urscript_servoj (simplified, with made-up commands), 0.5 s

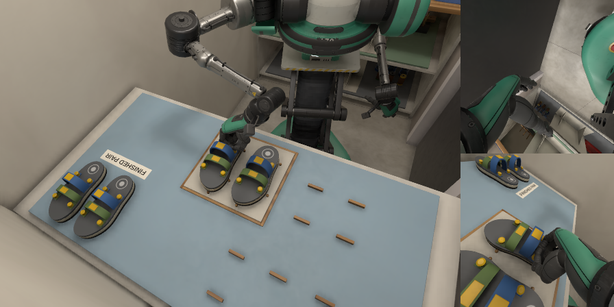R joints 107 47 -106 110 73 -111 168, 480 -253 897, 19 -2 -98, -23 -97 -3, 0, tips 17 40 106, 19 50 107, 7 44 68, -10 40 61, -21 40 55. L joints -50 -2 4 134 -19 -101 43, 11 275 653, -77 -19 -61, -25 -78 57, 96, tips 15 12 123, 21 -106 124, 4 -106 125, -13 -107 122, -28 -104 102. Torso joints 214. Base. Camera 968 -100 1596, -55 -19 -81, -18 98 -10
right: servoj([1.8721, 0.8182, -1.8499, 1.9171, 1.2809, -1.9323, 2.9276])
right: rq_move(255)
right: set_thumb([0.017, 0.040, 0.106])
right: set_index([0.019, 0.050, 0.107])
right: set_middle([0.007, 0.044, 0.068])
right: set_ring([-0.010, 0.040, 0.061])
right: set_little([-0.021, 0.040, 0.055])
left: servoj([-0.8806, -0.0404, 0.0765, 2.3390, -0.3246, -1.7633, 0.7433])
left: rq_move(0)
left: set_thumb([0.015, 0.012, 0.123])
left: set_index([0.021, -0.106, 0.124])
left: set_middle([0.004, -0.106, 0.125])
left: set_ring([-0.013, -0.107, 0.122])
left: set_little([-0.028, -0.104, 0.102])
set_torso([0.214])
set_base([0.000, 0.000, 0.0000])

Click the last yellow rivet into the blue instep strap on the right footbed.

right: servoj([1.8571, 0.8104, -1.8667, 1.9057, 1.2680, -1.9094, 2.9337])
right: set_thumb([0.018, 0.046, 0.102])
right: set_index([0.020, 0.045, 0.104])
right: set_middle([0.007, 0.045, 0.063])
right: set_ring([-0.010, 0.041, 0.057])
right: set_little([-0.021, 0.041, 0.052])
left: servoj([-0.8759, -0.0402, 0.0748, 2.3373, -0.3270, -1.7679, 0.7433])
